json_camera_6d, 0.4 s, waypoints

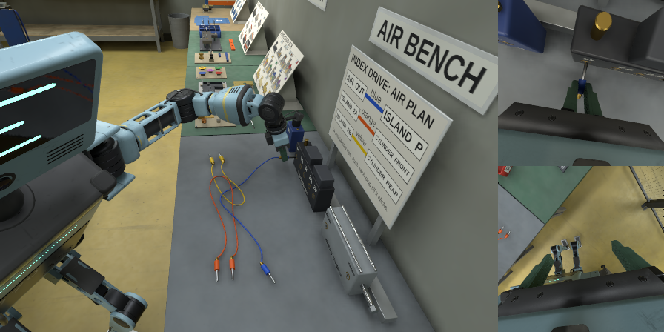R -269 232 165, -4 77 64, -39 57 -72, 110. L 126 -36 1014, 27 70 66, 14 65 -75, 13. Base. Camera 672, 4 -77 -64
{"right": {"position": [-0.269, 0.232, 0.165], "rotation": [0.918, 0.281, -0.279, -0.394, 0.574, -0.718], "gripper": 0.110}, "left": {"position": [0.126, -0.036, 1.014], "rotation": [0.954, -0.289, -0.077, 0.136, 0.648, -0.749], "gripper": 0.013}, "base": [0.000, 0.000, 0.000]}

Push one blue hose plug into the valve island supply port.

{"right": {"position": [-0.269, 0.232, 0.165], "rotation": [0.918, 0.281, -0.279, -0.394, 0.574, -0.718], "gripper": 0.110}, "left": {"position": [0.135, -0.038, 1.016], "rotation": [0.954, -0.289, -0.074, 0.139, 0.650, -0.747], "gripper": 0.000}, "base": [0.000, 0.000, 0.000]}
